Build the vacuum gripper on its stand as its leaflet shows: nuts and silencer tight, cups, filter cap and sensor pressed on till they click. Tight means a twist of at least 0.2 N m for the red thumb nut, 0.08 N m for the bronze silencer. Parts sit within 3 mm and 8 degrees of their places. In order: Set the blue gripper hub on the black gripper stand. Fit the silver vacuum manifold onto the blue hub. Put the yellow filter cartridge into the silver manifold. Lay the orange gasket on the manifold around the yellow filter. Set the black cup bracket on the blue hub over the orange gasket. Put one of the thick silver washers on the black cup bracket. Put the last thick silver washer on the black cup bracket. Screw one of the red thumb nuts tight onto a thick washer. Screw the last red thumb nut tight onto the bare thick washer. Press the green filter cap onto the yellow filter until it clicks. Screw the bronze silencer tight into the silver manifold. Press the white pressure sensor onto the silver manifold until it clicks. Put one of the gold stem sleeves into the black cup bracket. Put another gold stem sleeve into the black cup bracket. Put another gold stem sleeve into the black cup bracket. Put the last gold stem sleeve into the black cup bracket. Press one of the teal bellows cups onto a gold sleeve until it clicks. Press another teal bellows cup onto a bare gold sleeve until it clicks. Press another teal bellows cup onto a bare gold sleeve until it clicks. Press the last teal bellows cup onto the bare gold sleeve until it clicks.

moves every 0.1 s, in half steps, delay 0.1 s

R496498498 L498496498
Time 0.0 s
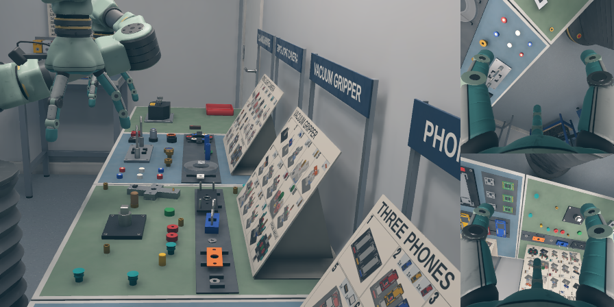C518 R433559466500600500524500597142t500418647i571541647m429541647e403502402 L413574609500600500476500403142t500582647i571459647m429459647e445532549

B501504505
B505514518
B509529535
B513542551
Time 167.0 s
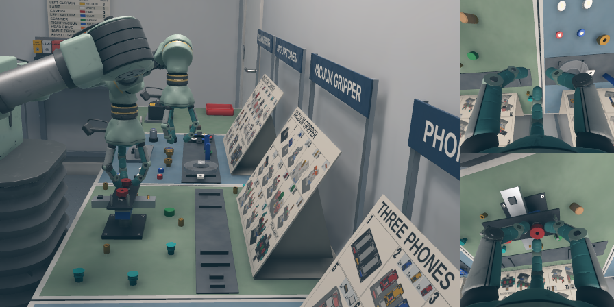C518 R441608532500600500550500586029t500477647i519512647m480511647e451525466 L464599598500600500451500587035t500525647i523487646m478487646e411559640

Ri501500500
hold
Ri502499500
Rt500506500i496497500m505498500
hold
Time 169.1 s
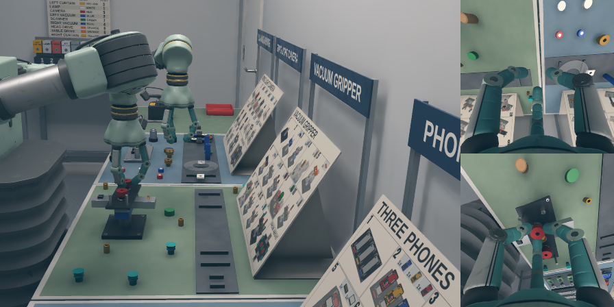C518 R441608531500600500553500415020t500482647i516510647m485509647e453532464 L464599598500600500451500587035t500525647i523487646m478487646e411559640

R498498498500646500500
R498498498500646500500
R498498498500646500500
R498496498500648500500
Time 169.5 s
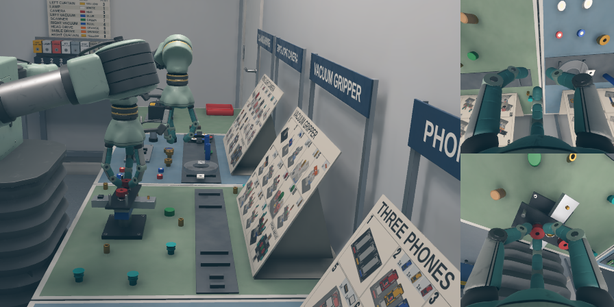C518 R441608532500600500468500405020t500482647i516510646m485509647e454535464 L464599598500600500451500587035t500525647i523487646m478487646e411559640

R498496498500648500500
R498496498500648500500
R498498498500648500500e508534500
R498498496500648500500
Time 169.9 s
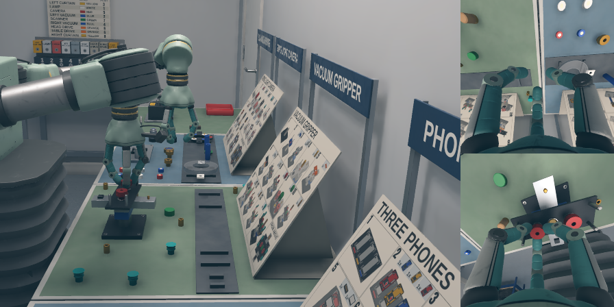C518 R441608532500600500415500447020t500482647i516510646m485509647e455539463 L464599598500600500451500587035t500525647i523487646m478487646e411559640

R496498496500646500500
R496496496500646500500
R496498496500646500500
R498498498500648500500
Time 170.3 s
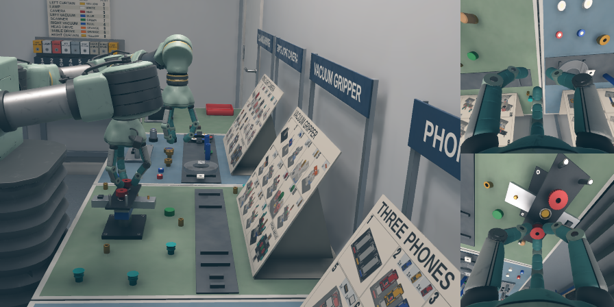C518 R441608532500600500403500523020t500482647i516510646m485508647e456544463 L464599598500600500451500587035t500525647i523487646m478487646e411559640

R498498498500648502500
R498498498500648502500
R496498498500646500500
R496498498500646500500
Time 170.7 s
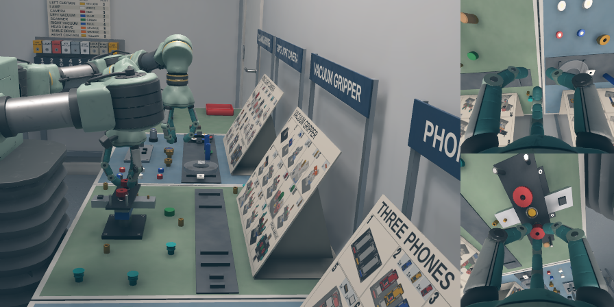C518 R441608532500600500447500585020t500482647i516510646m485509647e457550463 L464599598500600500451500587035t500525647i523487646m478487646e411559640

R496496498500624500500
R496496498500582500500
R498496498
R498496498500514500500
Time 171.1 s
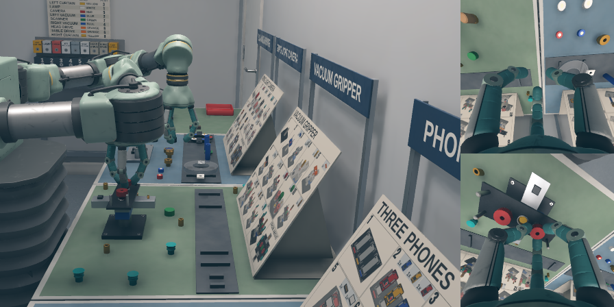C518 R441608532500600500508500600020t500482647i516510646m485508647e458554464 L464599598500600500451500587035t500525647i523487646m478487646e411559640

hold
hold
Rt500509496i489493495m510493494
Rt500503499i496498499m504498499
Rt500499500i501500500m499500500
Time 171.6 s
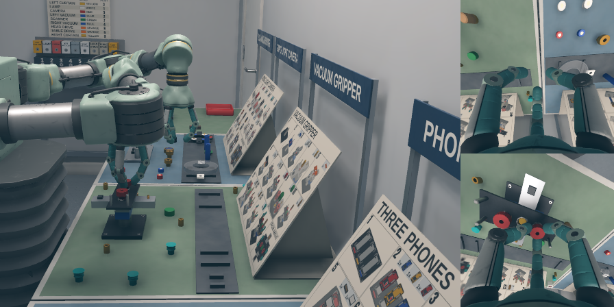C518 R441608532500600500510500599021t500481647i516510647m485509647e458554464 L464599598500600500451500587035t500525647i523487646m478487646e411559640

R498496498500490500500t500498500i502501500m498501500
R498494496500450500500t500497499i503502499m497501499
R498490496500404500500t500497499m498501499
R498492496500366500500t500498500i501501500
